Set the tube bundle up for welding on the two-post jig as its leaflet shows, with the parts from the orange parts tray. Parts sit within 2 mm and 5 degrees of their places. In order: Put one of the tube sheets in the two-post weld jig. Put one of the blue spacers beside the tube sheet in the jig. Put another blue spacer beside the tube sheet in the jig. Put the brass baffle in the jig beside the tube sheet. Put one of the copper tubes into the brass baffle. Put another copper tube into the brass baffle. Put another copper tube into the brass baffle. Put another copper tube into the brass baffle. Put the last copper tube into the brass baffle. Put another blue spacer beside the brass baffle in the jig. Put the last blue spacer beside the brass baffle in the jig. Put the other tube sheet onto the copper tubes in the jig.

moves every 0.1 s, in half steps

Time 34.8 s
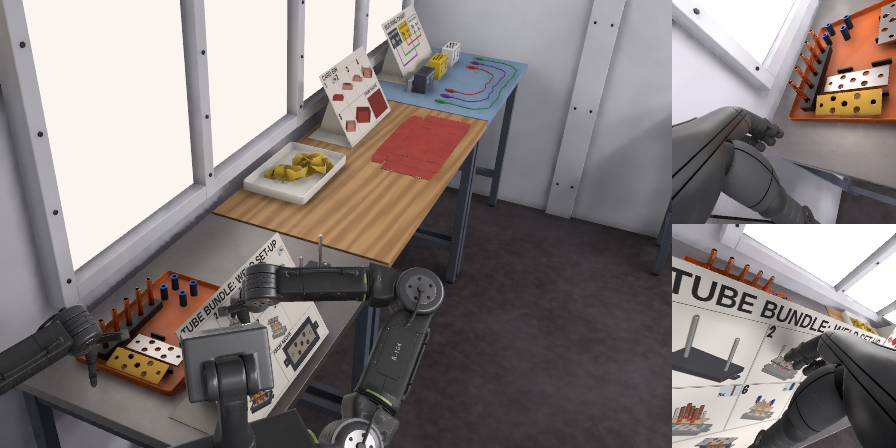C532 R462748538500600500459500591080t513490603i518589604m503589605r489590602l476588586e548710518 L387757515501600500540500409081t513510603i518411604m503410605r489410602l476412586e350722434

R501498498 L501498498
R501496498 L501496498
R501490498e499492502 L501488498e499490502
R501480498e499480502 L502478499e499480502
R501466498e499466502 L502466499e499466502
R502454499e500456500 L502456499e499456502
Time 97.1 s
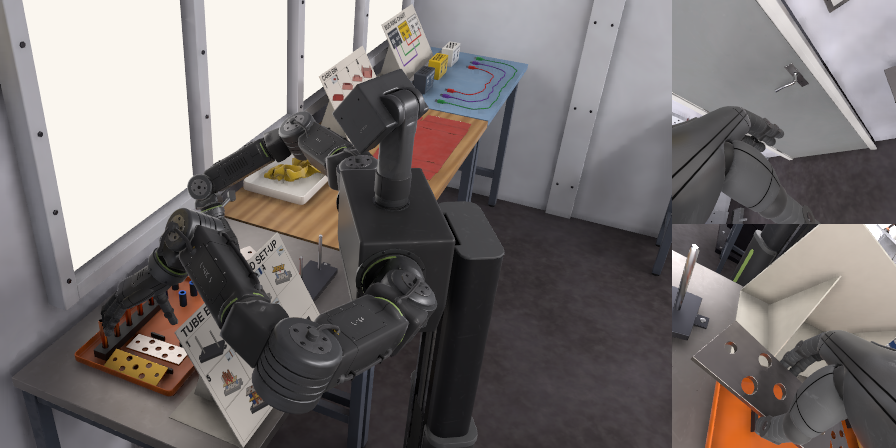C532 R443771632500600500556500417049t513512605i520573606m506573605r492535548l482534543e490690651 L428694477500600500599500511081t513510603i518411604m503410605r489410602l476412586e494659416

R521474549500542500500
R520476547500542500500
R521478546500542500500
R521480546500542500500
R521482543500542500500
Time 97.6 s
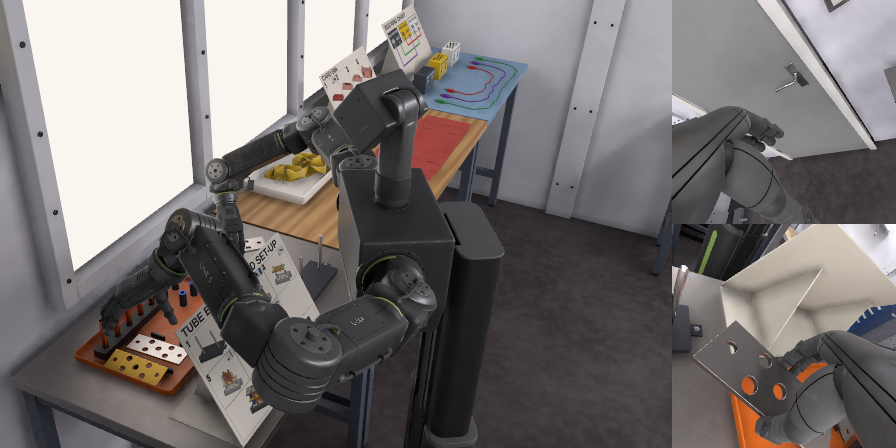C532 R446767641500600500532500405049t513512605i520573606m506573605r492535548l482534543e500688656 L428694477500600500599500511081t513510603i518411604m503410605r489410602l476412586e494659416

R520482542500542500500
R520484539500544500500
R522486537500544500500
R523488533500542500500
R525488532500542500500
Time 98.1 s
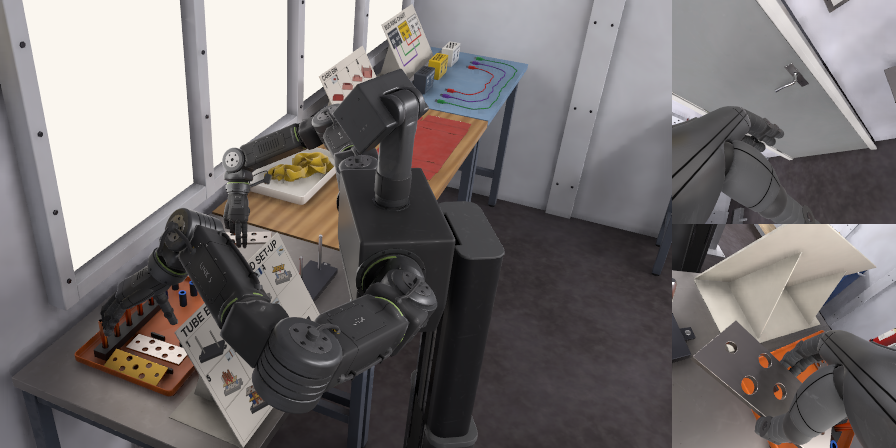C532 R450765650500600500500500400049t513512605i520573606m506573605r492535548l482534543e510687658 L428694477500600500599500511081t513510603i518411604m503410605r489410602l476412586e494659416

R525488529500542500500e552500506
R526488528500542500500
R528488526501542501500
R530488523500542500500
R532488522500542500500
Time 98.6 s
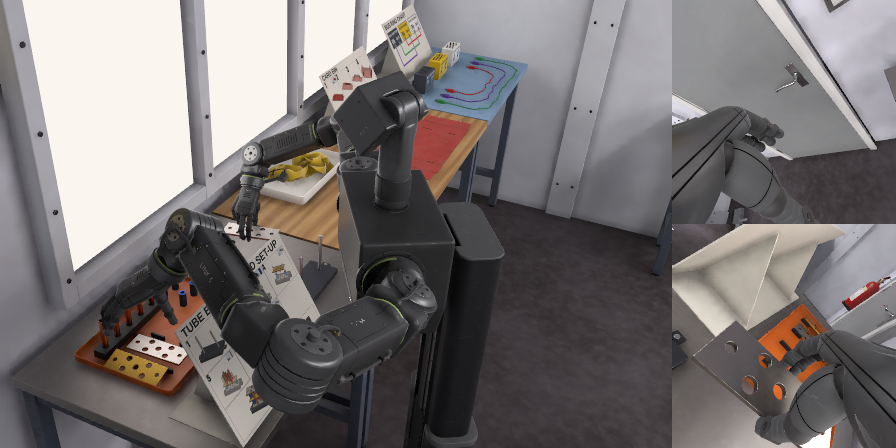C532 R455763656500600500471500404049t513512605i520573606m506573605r492535548l482534543e521686659 L428694477500600500599500511081t513510603i518411604m503410605r489410602l476412586e494660416

R533488521500542500500e559498499 Le497500500
R535490519500544500500
R536490518500544500500t502521496i499492500r500501499l500501499
R538492514500544500500
R539492512500542500500
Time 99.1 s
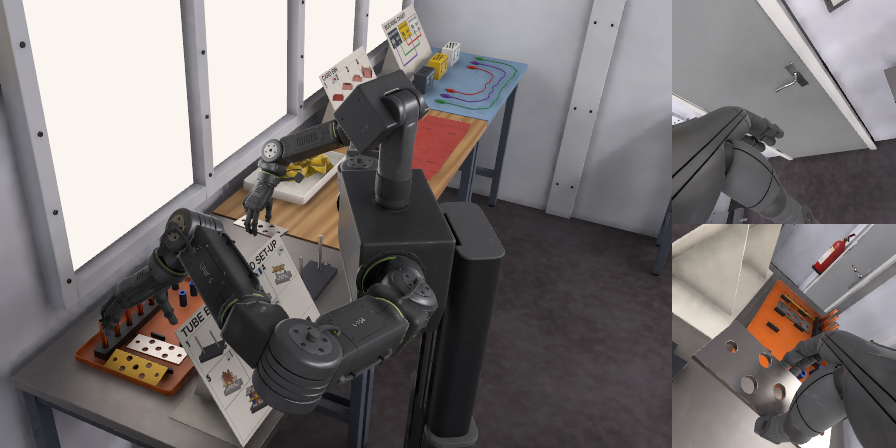C532 R462762660500600500444500417049t514512605i520573606m505573605r492535547l482535542e533685658 L428694477500600500599500511081t513510603i518411604m503410605r489410602l476412586e494660416

R539492512500542500500
R541492511500542500500
R539494510500542500500
R539494507500540500500
R532494505501534501500
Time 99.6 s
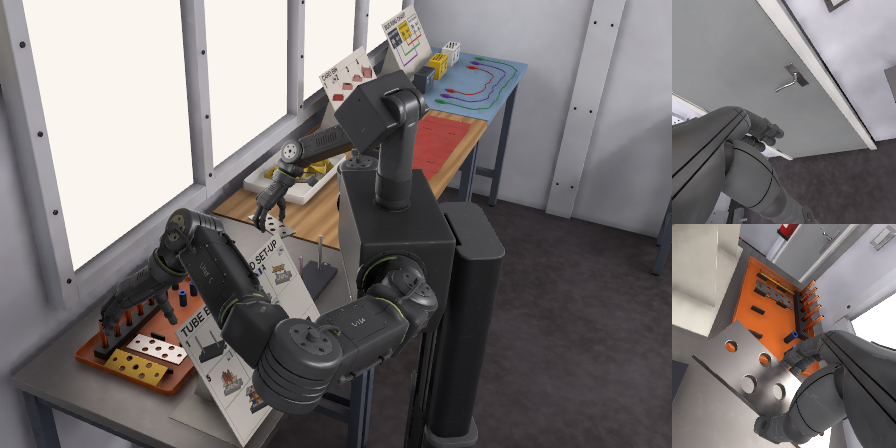C532 R468761662501600500424500435049t514512605i520573606m505573605r492536547l482535542e545682656 L428694477500600500599500511081t513510603i518411604m503410605r489410602l476412586e494660416

R524494502501524501500
hold
hold
R504496499
hold
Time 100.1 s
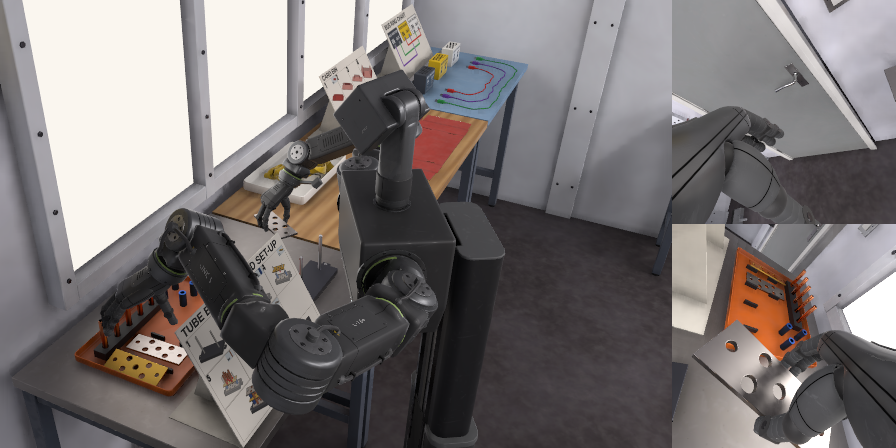C532 R471761663500600500418500443049t514512605i520573606m505573605r492536547l482535542e548681654 L428694477500600500599500511081t513510603i518411604m503410605r489410602l476412586e494660416

Rt500521496r500501500
hold
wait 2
R502496496
hold
hold
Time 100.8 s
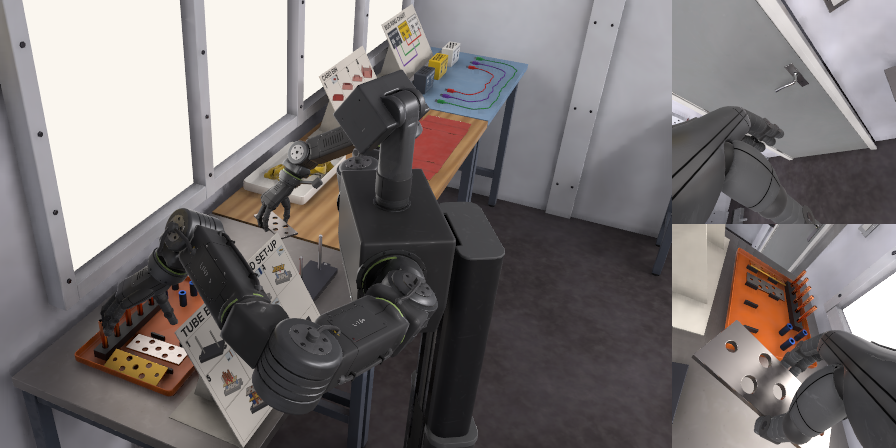C532 R471761662500600500418500443049t514512605i520573606m505573605r492536547l482535542e549681654 L428694477500600500599500511081t513510603i518411604m503410605r489410602l476412586e494660416

R503496497
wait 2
R507496496500508500500t499521496
R511496495500516500500
R517496492500526500500
R523498489499534501500
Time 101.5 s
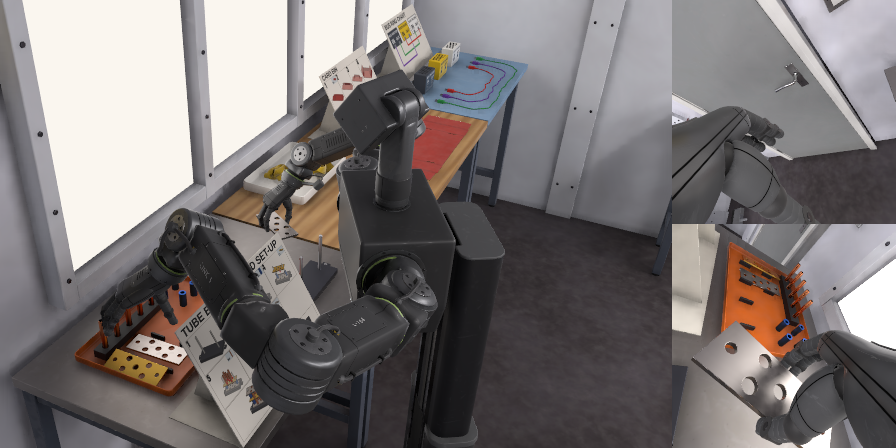C532 R473761662500600500413500451049t512512605i520573606m505573605r492536547l482535542e550679654 L428694477500600500599500511081t513510603i518411604m503410605r489410602l476412586e494660416

R527498488499540501500
R527498488500542500500
R529498489500542500500
R527498488500542500500
R527498488500542500500
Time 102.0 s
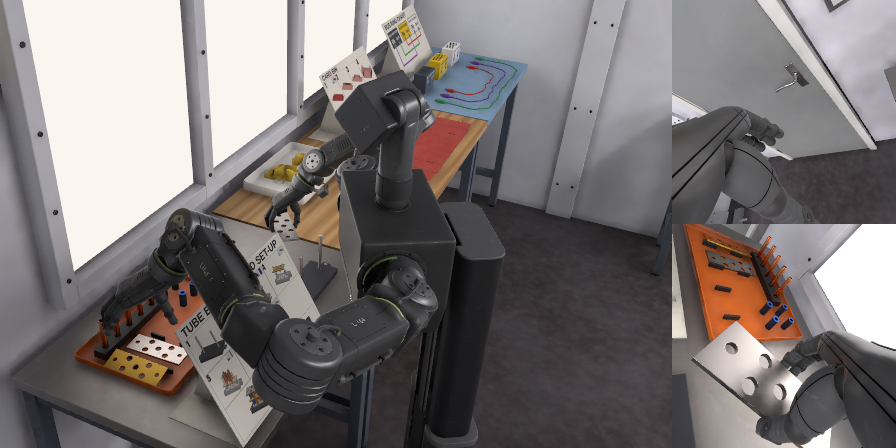C532 R478762660500600500403500478049t512512605i520573606m505573605r492536547l482535542e555673651 L428694477500600500599500511081t513510603i518411604m503410605r489410602l476412586e494660416

R527498488500542500500
R527498488500542500500
R529498487501542501500
R529500487501542501500
R527498488500542500500
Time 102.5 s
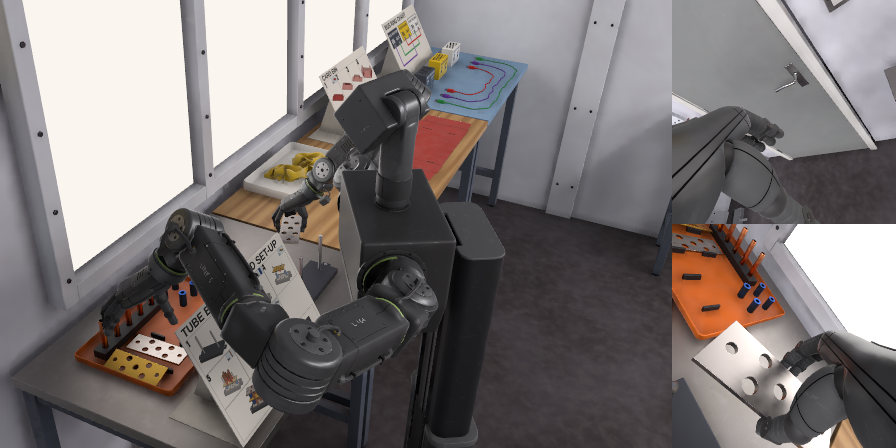C532 R483762658500600500400500507049t512512605i520573606m505573605r492536547l482535542e550660650 L428694477500600500599500511081t513510603i518411604m503410605r489410602l476412586e494660416

R527500488500542500500
R527498488500542500500t502521496e450458500
R529500489500542500500
R529498489500542500500
R524498491500534500500
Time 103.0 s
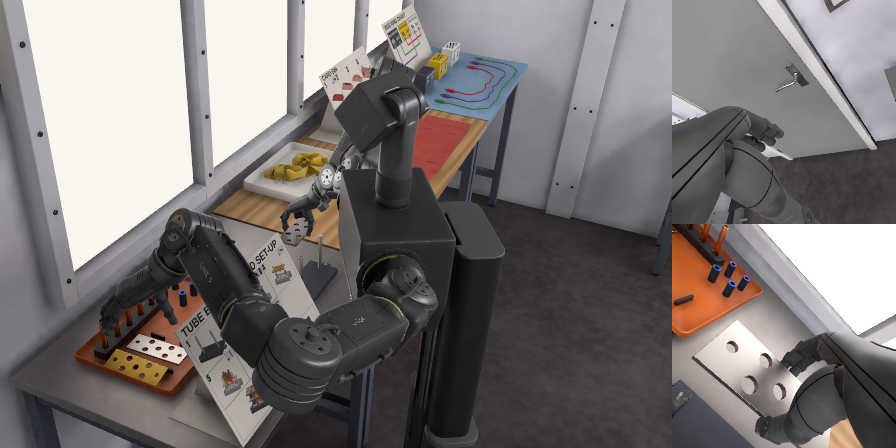C532 R488763656500600500407500536049t513512605i520573606m505573605r492536547l482535542e541652650 L428694477500600500599500511081t513510603i518411604m503410605r489410602l476412586e494659416

R519498493500524500500
R511498495
R507498496500506500500
hold
hold
hold
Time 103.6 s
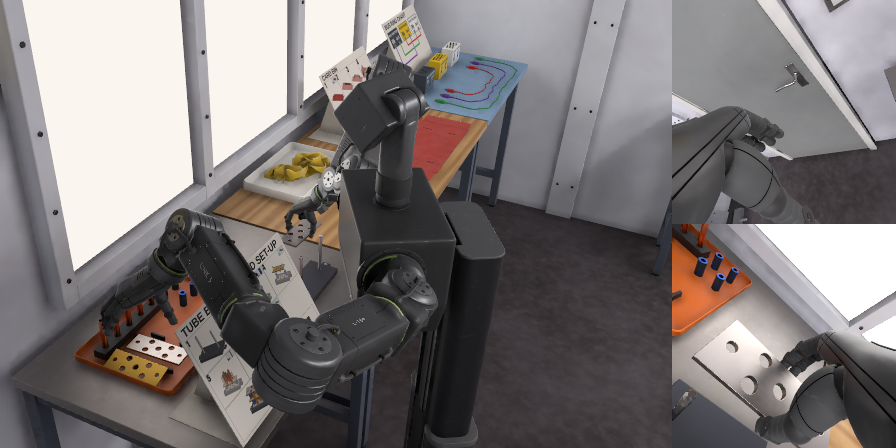C532 R489763655500600500410500543049t513512605i520573606m505573605r492536547l482535542e539650650 L428694477500600500599500511081t513510603i518411604m503410605r489410602l476412586e494659416

R507498496501500499500
R513500493
R520504489504498499500
R526508489506498497500
R529514487507496496500
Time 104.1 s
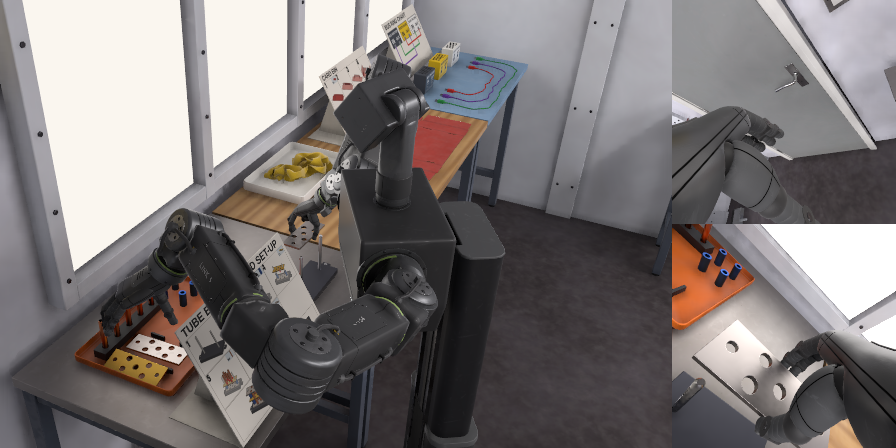C532 R492764654501600502409500542049t513512605i520573606m505573605r492536547l482535542e539651650 L428694477500600500599500511081t513510603i518411604m503410605r489410602l476412586e494659416

R529518487506496495500
R526524487506496495500
R523526489
R517522492
R511516495
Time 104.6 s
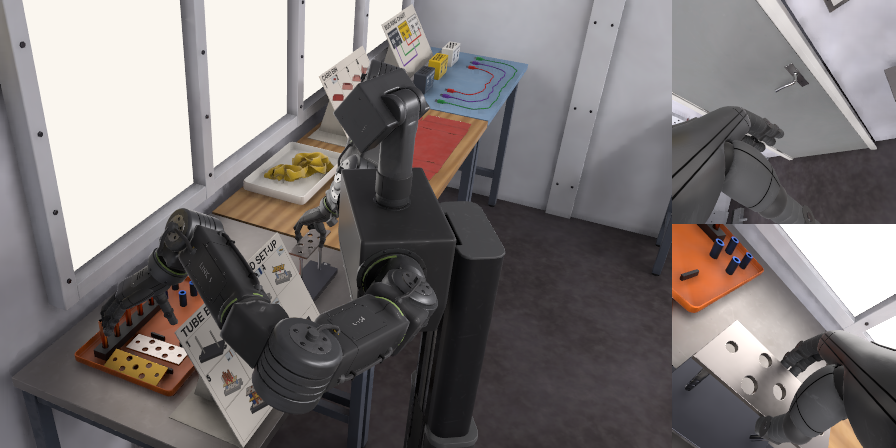C532 R496769653504600505409501541049t513512605i520573606m505573605r492536547l482535542e536654652 L428694477500600500599500511081t513510603i518411604m503410605r489410602l476412586e494659416

hold
hold
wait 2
R503498497
R503500497
R503502497501500501500e503508500
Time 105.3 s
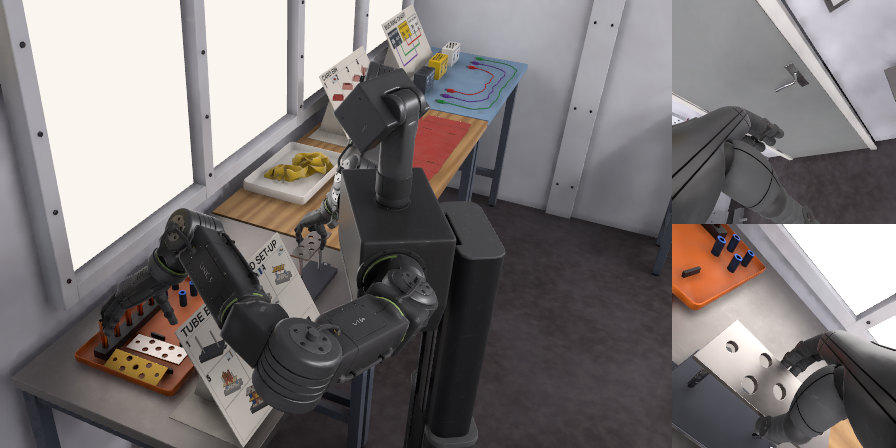C532 R497770652504600505409502541049t513512605i520573606m505573605r492536547l482535542e536655653 L428694477500600500599500511081t513510603i518411604m503410605r489410602l476412586e494659416

R502504496
R503506497
R503506497
R504508499
R503508497
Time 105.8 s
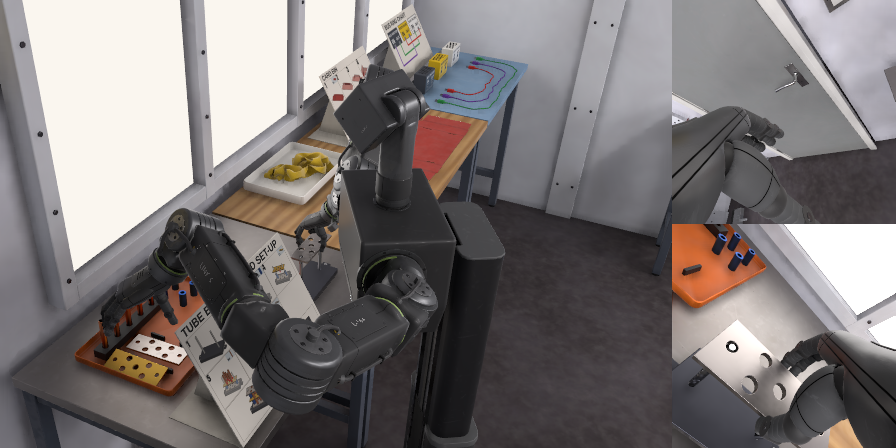C532 R497772652503600505409501541049t513512605i520573606m505573605r492536547l482535542e536657653 L428694477500600500599500511081t513510603i518411604m503410605r489410602l476412586e494660416

R503508497
R503508497
R503506497
hold
hold
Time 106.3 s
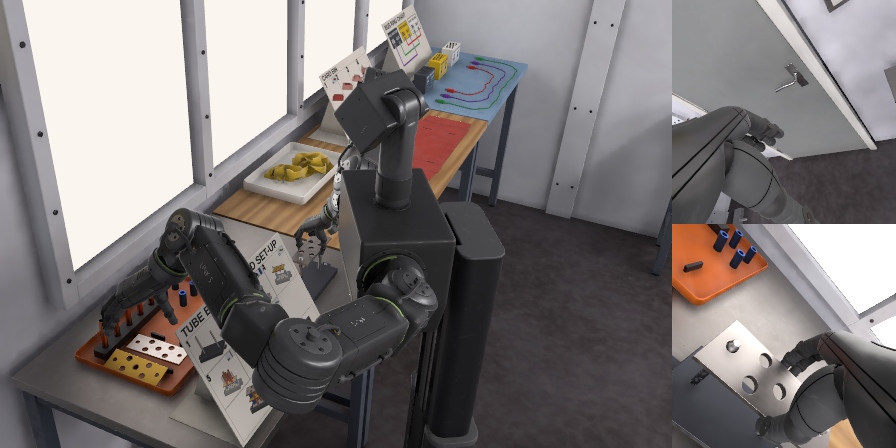C532 R497774652503600505409501541049t513512605i520573606m505573605r492536547l482535542e535659654 L428694477500600500599500511081t513510603i518411604m503410605r489410602l476412586e494660416

R503498497
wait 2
R501504499
R501512499
R503522497
R503530497
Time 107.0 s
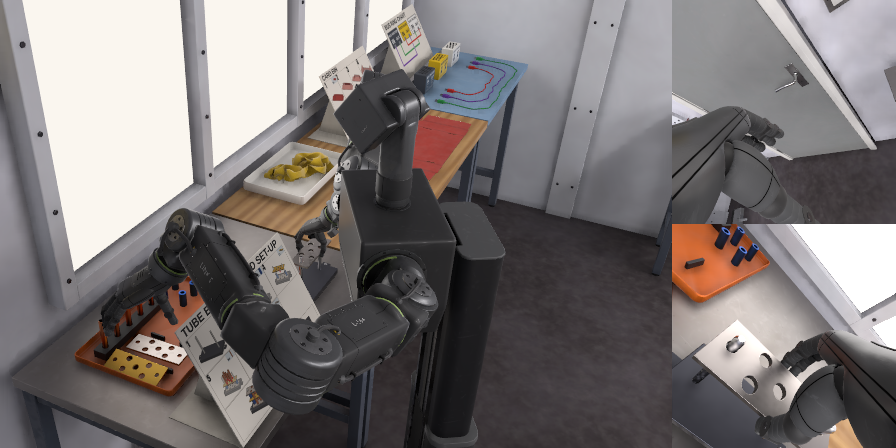C532 R497777652503600506409501541049t513512605i520573606m505573605r492536547l482535542e533661655 L428694477500600500599500511081t513510603i518411604m503410605r489410602l476412586e494660416

R503536497
R501540499
R501540499
R501540499
R504540499e480542508
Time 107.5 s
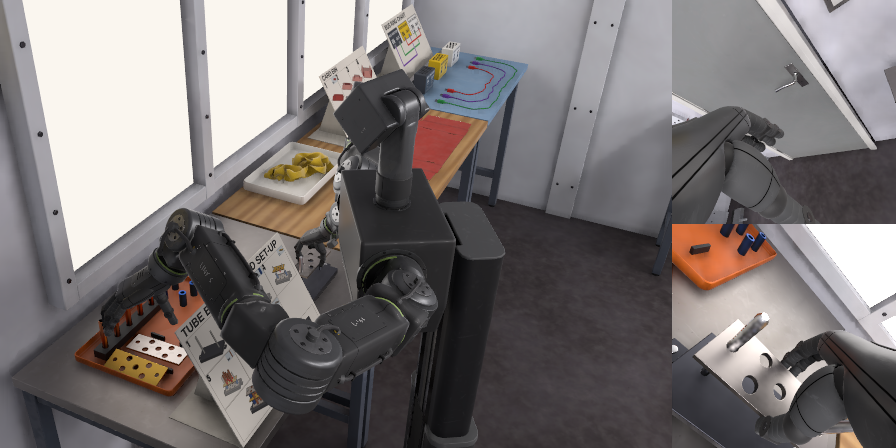C532 R497785652503600505409501541049t513512605i520573606m505573605r492536547l482535542e529669657 L428694477500600500599500511081t513510603i518411604m503410605r489410602l476412586e494660416

R503540497
R503540500
R501540499
R503542497
R503540497
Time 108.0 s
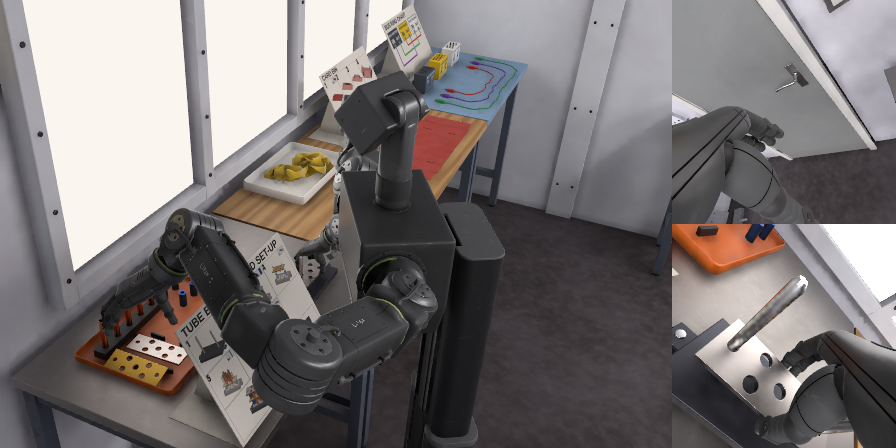C532 R497793652503600505409501541049t513512605i520573606m505573605r492536547l482535542e524678659 L428694477500600500599500511081t513510603i518411604m503410605r489410602l476412586e494660416

R503532497
R503522497
hold
hold
hold
hold
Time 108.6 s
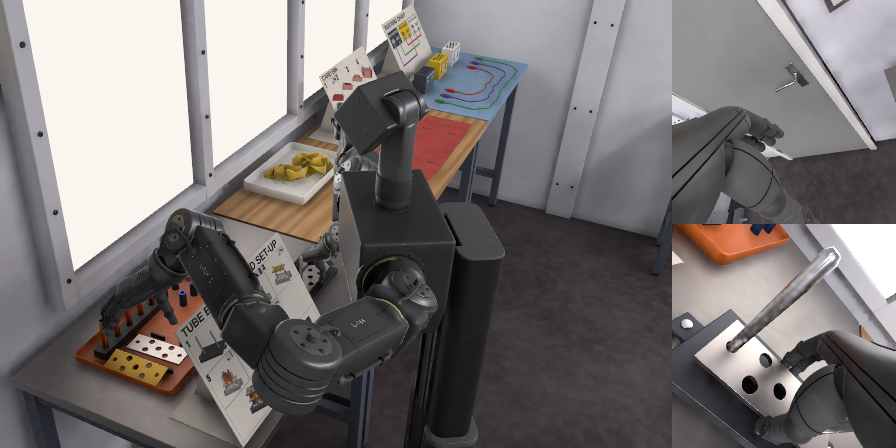C532 R497798652503600506409501541049t513512605i520573606m505573605r492536547l482535542e520683659 L428694477500600500599500511081t513510603i518411604m503410605r489410602l476412586e494660416

R503500497
R503502497
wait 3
R503502500t500510499i500495500m500493499
Rt501500500i501500500m500499500
Rt500499500i500501500m500501500
Rt500499500i500502500m500502500
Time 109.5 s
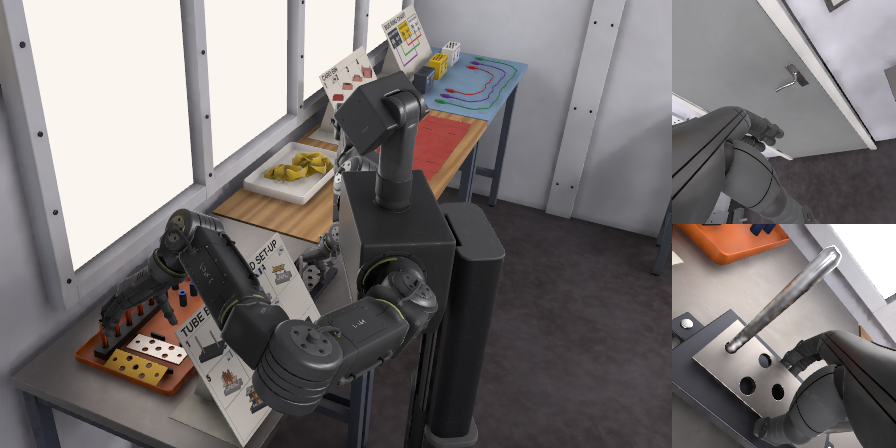C532 R497798652503600506409500541052t514510605i520575606m506575605r492536547l482535542e520683659 L428694477500600501599500511081t513510603i518411604m503410605r489410602l476412586e494660416

Rt500498500i500502500m500502500
Rt500497500i500503500m500503500
Rt500490500i500507500m500506500r500499503l500499503
Rt499491500i500508500m500504500
Ri500510499m500501500r500498506l500498505
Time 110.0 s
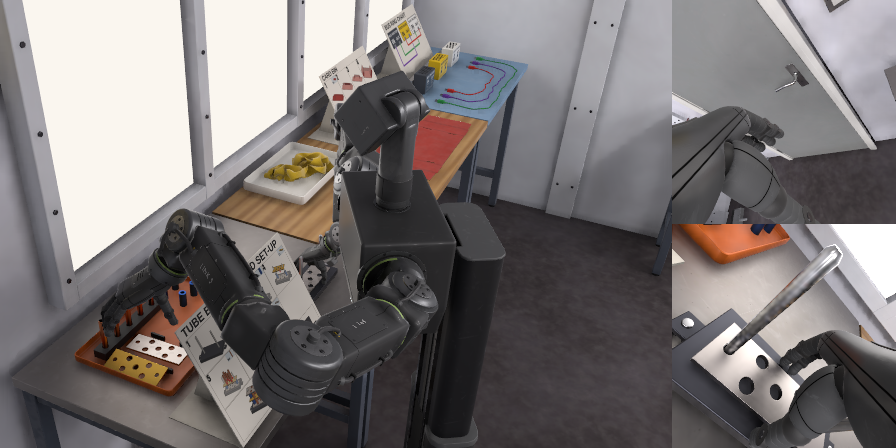C532 R497799652503600506409500541067t513501605i520583606m506580605r492535550l482534545e520683659 L428694477500600501599500511081t513510603i518411604m503410605r489410602l476412586e494660416

Ri500508499r500500503l500499502
Ri500504499r499501503
Ri500498500m500499500r500499503l501500503
Ri500495501
Ri501498500m499499500
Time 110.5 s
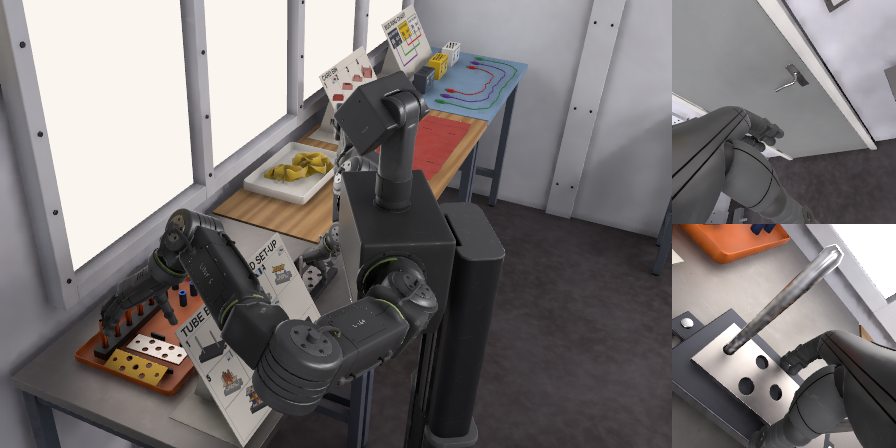C532 R497799652503600506409501541068t512500605i519582606m506579605r492534555l482533549e520683659 L428694477500600500599500511081t513510603i518411604m503410605r489410602l476412586e494660416

Ri501501499r500500501
Ri501503498
R503498497i501504497
R503484497i501504496
R501466499i501504496
R503438500i500498499m501500500
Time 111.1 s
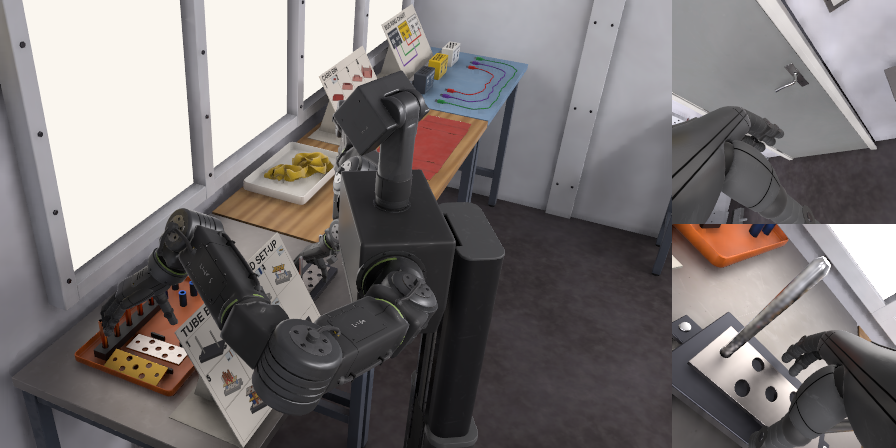C532 R497796652503600506409501541069t512500605i521586603m505578605r492534555l482533550e521681659 L428694477500600500599500511081t513510603i518411604m503410605r489410602l476412586e494660416

R504414499500498500500t500501500i499491502m501497500
R501398499499494501500t500502500m500498500
R497392500494490503500t500508501i499490502m500495500r500500498l500500499
R490392504493486504500t500503500i500493501m500496500r500499500l500500501
R484398507491484505500t500505499i500495500m500495500r500500501
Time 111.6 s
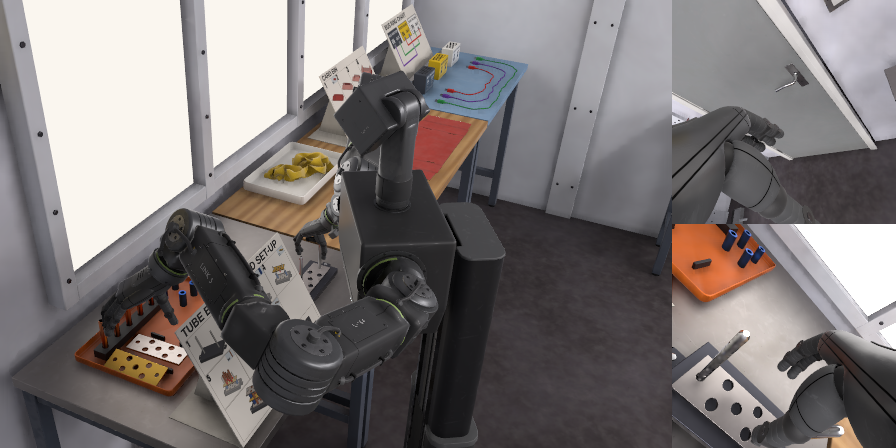C532 R496778653503600504407501537056t513505605i520574606m505574605r492534554l482533549e532663655 L428694477500600500599500511081t513510603i518411604m503410605r489410602l476412586e494660416

R486418508491486505500t500507499i500496500m500495500r500500501l500500501
R489442505493490504500t500502500i500496500m500495500
R496466504t500504500i500496500m500495500
Rt500504500i500498500m500498500l500500499
Rt501512499i500495499m500496499r500500498l500500498
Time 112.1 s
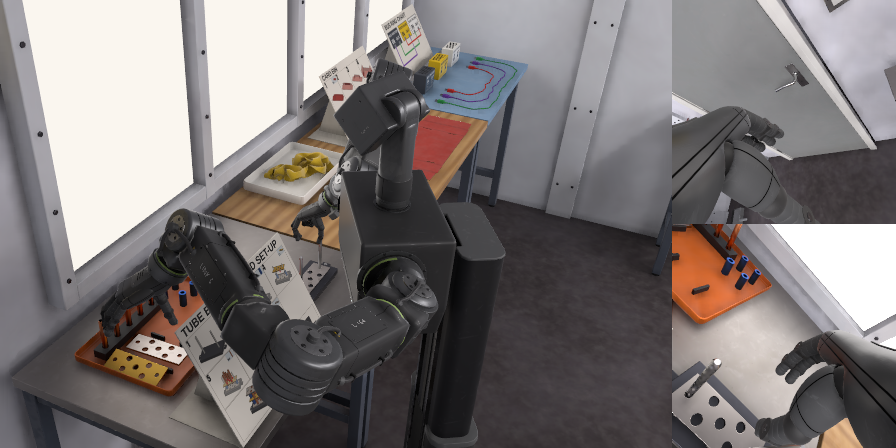C532 R494767654500600500405500531043t513511605i520568605m505567605r492534556l482533550e539653650 L428694477500600500599500511081t513510603i518411604m503410605r489410602l476412586e494660416

Rt500500499i500499500m500499500r499500500l500499500
Rt500499500r500500501
Rr500500501l500500501
hold
hold
R501500499
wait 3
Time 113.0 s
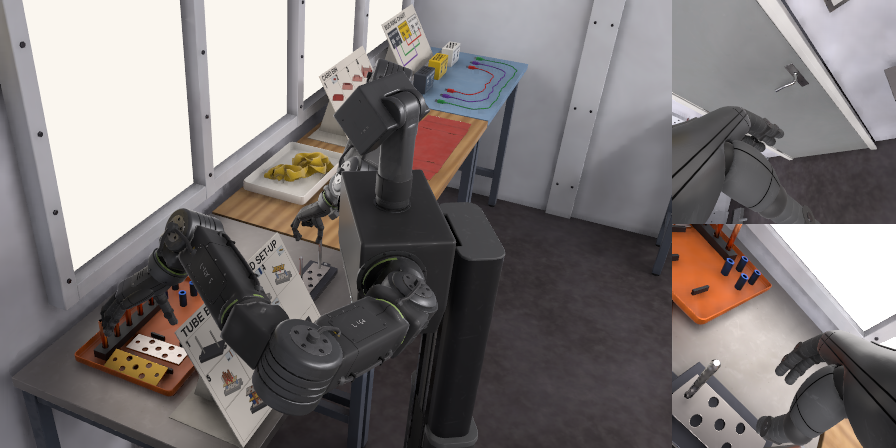C532 R494767654500600500405500531042t513512604i520567605m505566605r492534556l482533550e540653650 L428694477500600500599500511081t513510603i518411604m503410605r489410602l476412586e494660416

R482498498500492500500
R458498496500482500500
R425498491500470500500
R400500487500460500500
R384500483501454501500
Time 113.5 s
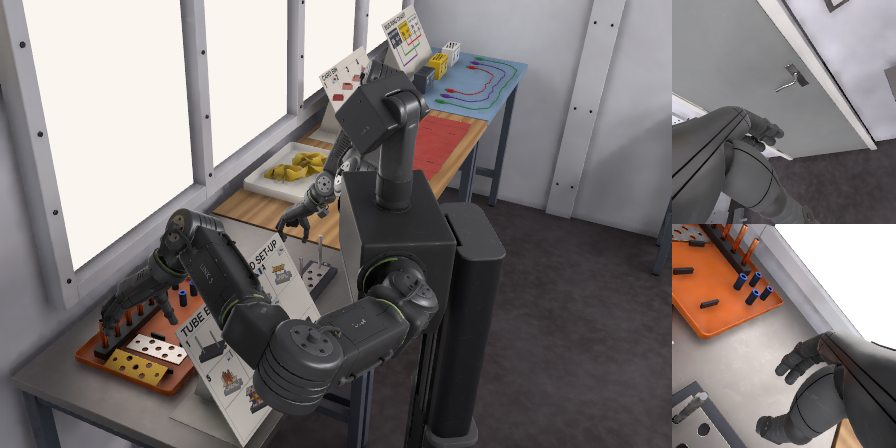C532 R484767653501600500402501518042t513512604i520567605m505566605r492534556l482533550e535655652 L428694477500600500599500511081t513510603i518411604m503410605r489410602l476412586e494660416

R378500478501450501500
R376500477500450503500
R376502474499454501500i500499500
R372508472500460503500
R372518470501468501500
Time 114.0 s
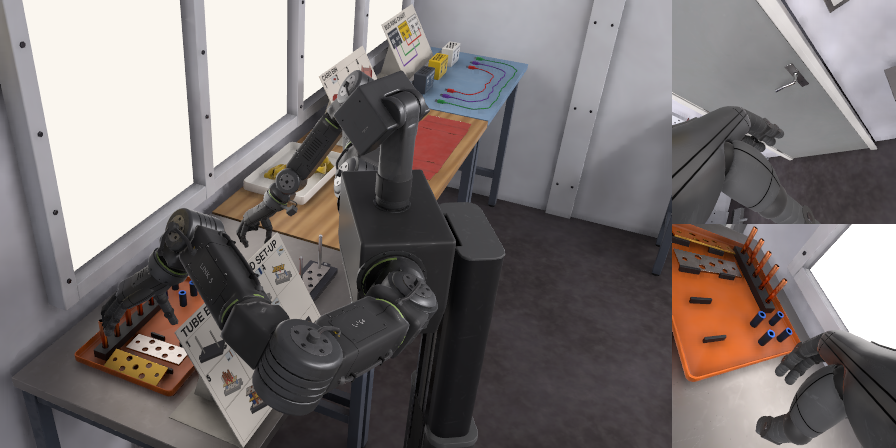C532 R456768648501600500402500482041t513512604i520566605m505566605r492534556l482533550e524664656 L428694477500600500599500511081t513510603i518411604m503410605r489410602l476412586e494660416

R371532465501474501500
R374544463500476500500
R377554457499478501500
R384560461497480503500
R393566472500484503500e507726485
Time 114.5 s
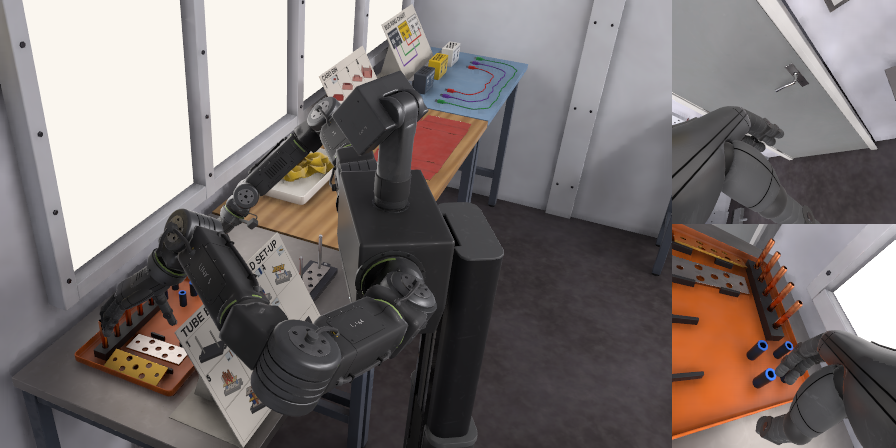C532 R430778640501600499406501465041t513512604i520566605m505566605r492534556l482533550e507682657 L428694476500600500599500511081t513510603i518411604m503410605r489410602l476412586e494660416

R403568479503486503500t500502500i500499500
R424558481503490503500t500501500i501500500m500499500
R443544477501492501500i501500500
R467524479501494501500i500500499
Ri499500500
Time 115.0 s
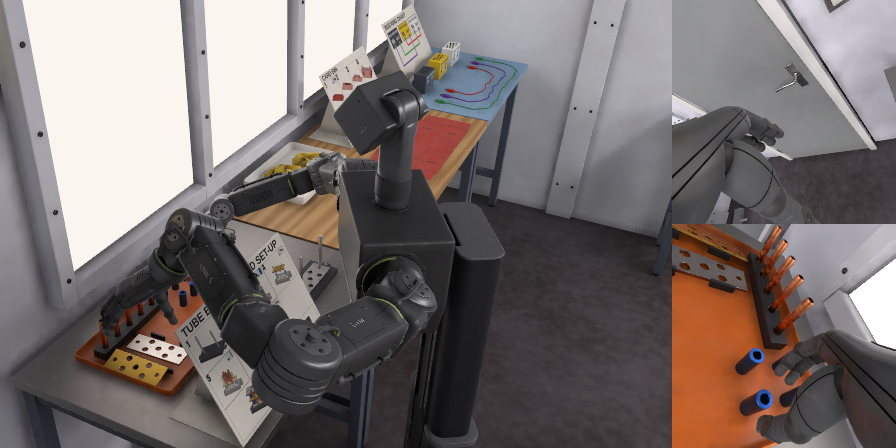C532 R417788637501600499409500459040t513513604i520565605m505565605r492534556l482533550e506715651 L428694477500600500599500511081t513510603i518411604m503410605r489410602l476412586e494660416

hold
R501500499
hold
hold
hold
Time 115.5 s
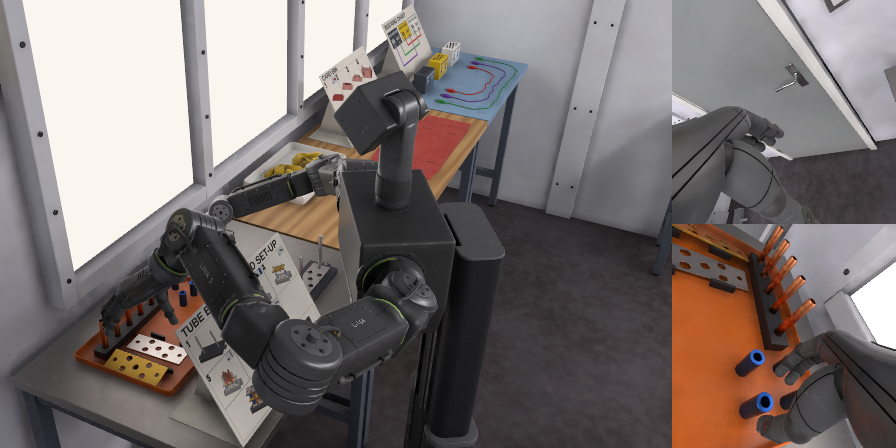C532 R417788637500600500409500458040t513513604i519566605m505565605r492534556l482533550e506716650 L428694477500600500599500511081t513510603i518411604m503410605r489410602l476412586e494660416

R501502499i501499500
R501508499
R503516500t500505500i500497500m500498500r500500499l500500499
R503524500t500502500i500498500r500500499l501500500
R503528500t500505500i500497500m500498500
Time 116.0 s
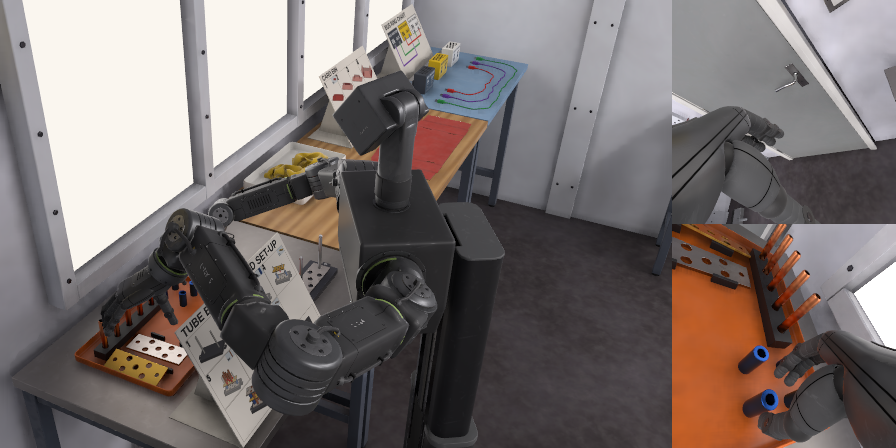C532 R417791637500600500409500458035t513516604i520563606m505564605r492534555l482533550e505718649 L428694477500600500599500511081t513510603i518411604m503410605r489410602l476412586e494660416

R503530500t500501500i500499500r500500501
R503524500m500499500
R503516500t500499500
hold
hold
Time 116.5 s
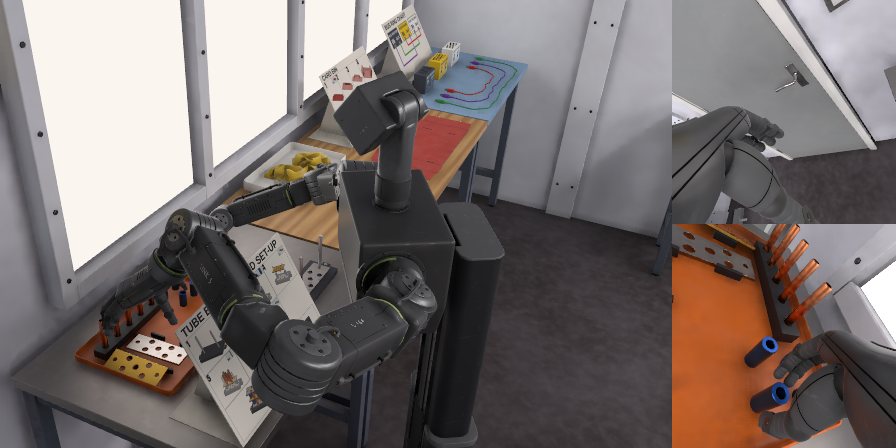C532 R417795637500600500409500459033t513516605i520562606m505563605r492534556l483533550e505721647 L428694477500600500599500511081t513510603i518411604m503410605r489410602l476412586e494660416

R501500499
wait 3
Rt500505500i500494500m500495500
hold
Rt500505500i500494500m500495500
Rt500504500i500494500m500495500
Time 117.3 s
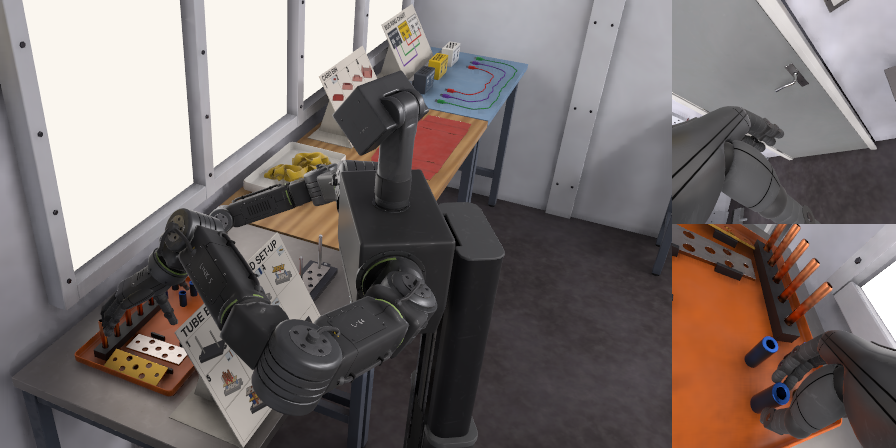C532 R417795637500600500409500459025t513520605i520557606m505558605r492534556l483533550e505721647 L428694477500600500599500511081t513510603i518411604m503410605r489410602l476412586e494660416

Rt500504500i500494500m500495500
Rt500504500i500494500m500495500
Rt500504500i500494500m500495500
Rt500499500i500499500m500495500
Rt500499500m500495500
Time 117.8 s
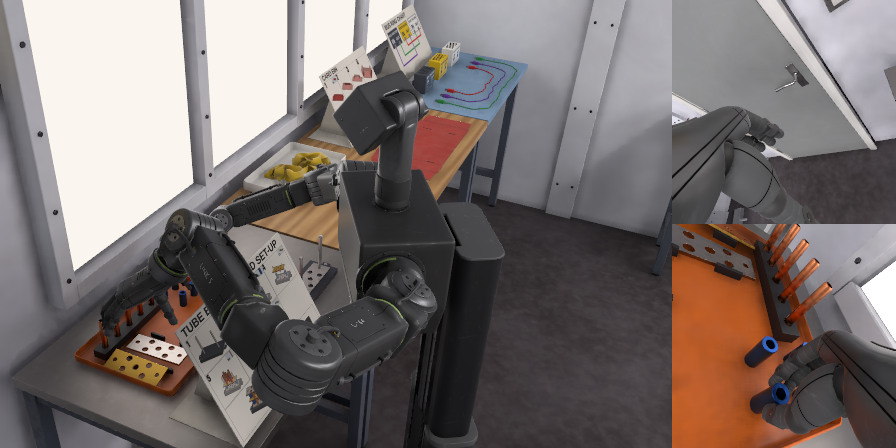C532 R417795637500600500409500459015t513523605i520551606m505551605r492534556l483533550e505721647 L428694477500600500599500511081t513510603i518411604m503410605r489410602l476412586e494660416

Rm500495500
Rt500506499i499495499m500500499r500500499
Rt501512497i499493498m500499498r500500498l500500498
Rt500508498i499495499m500500499r500500497
Rt501508498m500498499l500500498
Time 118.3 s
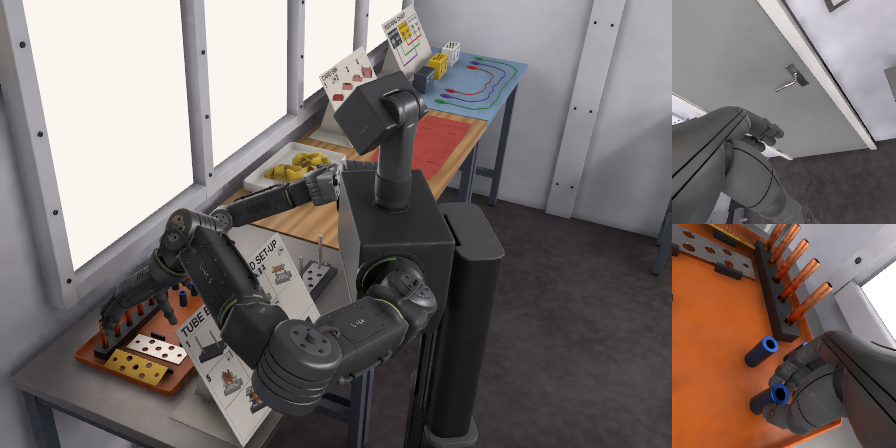C532 R417795637500600500409500459013t512524604i520550606m505550605r492534554l483533549e505721647 L428694477500600500599500511081t513510603i518411604m503410605r489410602l476412586e494660416

R504496499t501508498i499494498m500497499r500500498l500500498
R504490499r500500498l500500498
R506480500r500500498
R507466502t502508498r500500498l500500498
R508454503
